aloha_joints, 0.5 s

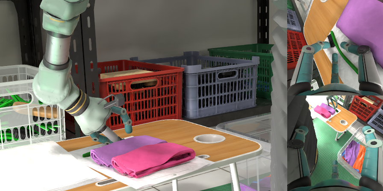R joints 10 42 -42 115 95 -48 66, 356 -53 455, 18 87 -46, 91 -32 -25, 142, tips 0 -82 147, 71 41 147, -71 41 147. L joints 41 53 -119 35 22 59 91, 436 506 282, 58 -46 -67, -79 -54 -31, 33, tips 0 25 146, 21 -12 146, -21 -13 146. Torso joints 30. Camera -608 178 594, 95 24 -19, 24 -97 -5
[0.714, 0.918, -2.072, 0.605, 0.380, 1.035, 1.581, 0.23, 0.000, 0.025, 0.146, 0.021, -0.012, 0.146, -0.021, -0.013, 0.146, 0.169, 0.741, -0.727, 2.000, 1.666, -0.844, 1.155, 1.00, 0.000, -0.082, 0.147, 0.071, 0.041, 0.147, -0.071, 0.041, 0.147, 0.030]

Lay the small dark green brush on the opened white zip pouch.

[0.912, 1.209, -2.087, 1.084, 0.333, 0.807, 1.600, 0.32, 0.000, 0.035, 0.146, 0.030, -0.017, 0.146, -0.030, -0.017, 0.147, 0.168, 0.742, -0.727, 2.000, 1.666, -0.844, 1.155, 1.00, 0.000, -0.082, 0.147, 0.071, 0.041, 0.147, -0.071, 0.041, 0.147, 0.030]
